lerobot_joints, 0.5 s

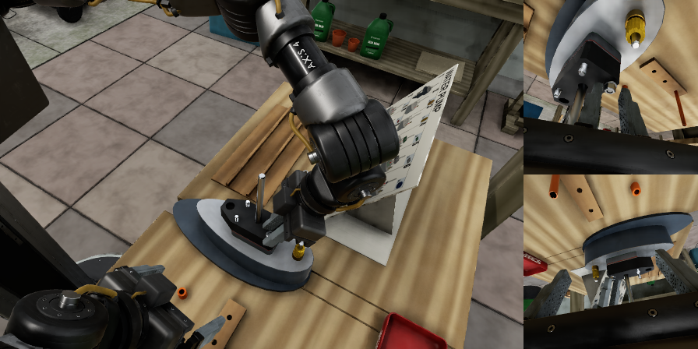R joints 87 27 -97 119 -48 -16 102, 469 -9 992, 17 56 -81, -96 29 0, 110. L joints 95 9 -124 60 -73 47 -22, 545 159 948, -44 -16 -89, 34 -94 0, 22. Torso joints 790. Base. Camera 602 -128 1468, -18 61 -77, 94 34 5
{"right_j1.pos": 86.9, "right_j2.pos": 26.6, "right_j3.pos": -97.4, "right_j4.pos": 118.7, "right_j5.pos": -48.1, "right_j6.pos": -16.4, "right_j7.pos": 101.6, "right_grip.pos": 100, "left_j1.pos": 95.3, "left_j2.pos": 9.2, "left_j3.pos": -124.1, "left_j4.pos": 60.2, "left_j5.pos": -73.1, "left_j6.pos": 46.9, "left_j7.pos": -21.6, "left_grip.pos": 20, "t1.pos": 790.0, "forward.pos": 0.0, "left.pos": 0.0, "turn_left.pos": 0.0}

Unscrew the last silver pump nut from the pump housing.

{"right_j1.pos": 86.9, "right_j2.pos": 26.7, "right_j3.pos": -97.4, "right_j4.pos": 118.7, "right_j5.pos": -48.0, "right_j6.pos": -16.4, "right_j7.pos": 101.5, "right_grip.pos": 100, "left_j1.pos": 96.5, "left_j2.pos": 3.2, "left_j3.pos": -132.4, "left_j4.pos": 56.5, "left_j5.pos": -73.0, "left_j6.pos": 52.5, "left_j7.pos": -32.3, "left_grip.pos": 20, "t1.pos": 790.0, "forward.pos": 0.0, "left.pos": 0.0, "turn_left.pos": 0.0}
